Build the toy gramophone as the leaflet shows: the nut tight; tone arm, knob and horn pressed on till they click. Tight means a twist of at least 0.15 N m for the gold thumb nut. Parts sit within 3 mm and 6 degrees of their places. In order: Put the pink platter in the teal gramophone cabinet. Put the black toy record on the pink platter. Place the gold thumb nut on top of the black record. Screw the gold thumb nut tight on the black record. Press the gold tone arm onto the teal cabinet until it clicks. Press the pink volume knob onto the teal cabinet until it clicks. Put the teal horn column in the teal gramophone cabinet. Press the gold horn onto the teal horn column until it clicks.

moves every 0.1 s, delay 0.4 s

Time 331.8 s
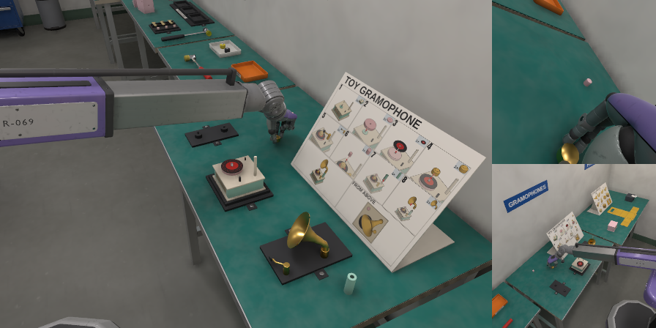C538 R522667497501600500542500591017t515532620i523564623m507564622r492529565l483531557e494610456

R470482452500459501500t502514495i499490498
R471484454500460501500i498489498m500494499
R473486458500459501500
R475486461499459501500
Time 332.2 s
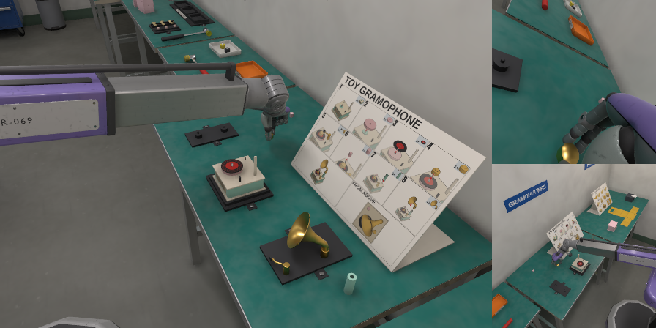C538 R513658483501600500501500600017t516532620i524564623m506563621r492529564l483531557e495602441

R476487463499460501500
R475488464499460501500
R475490463499460501500
R476492465498461501500
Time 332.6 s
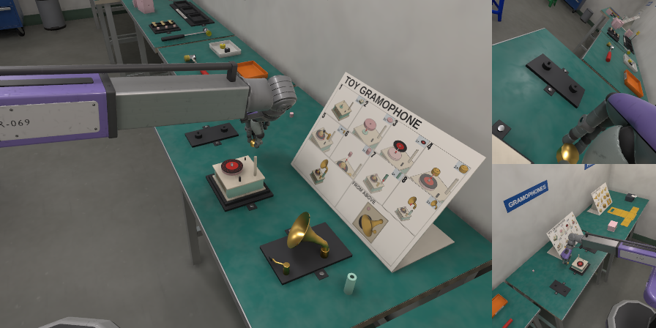C538 R502652466502600501448500586016t516532620i523564623m506563622r492529564l483531557e497597432

R482501473498468501500t501513496i499491498m500496498
R489509483499477501500
R496510492499488501500
Ri499493499m500497499
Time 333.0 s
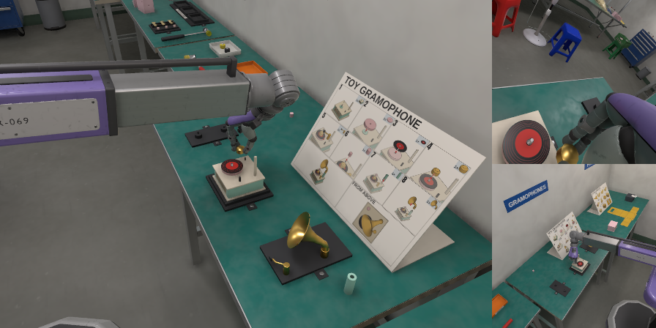C538 R493648452501600502411500546016t516532621i523564623m506562622r492529564l483531557e495594431

hold
R499499499t502514495
Rt502512496
hold
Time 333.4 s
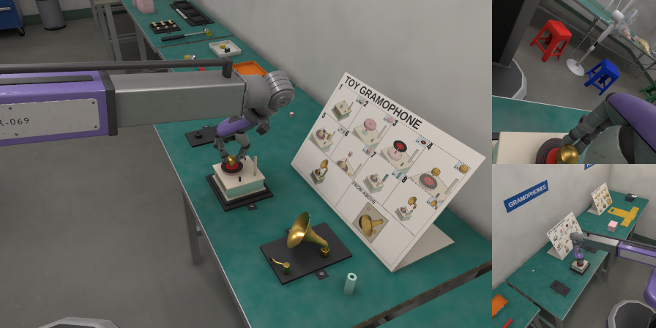C538 R489651446500600501402500521017t516531621i524563623m506562622r492529564l483531557e494596433

hold
R499500499
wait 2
Rt503513496
hold
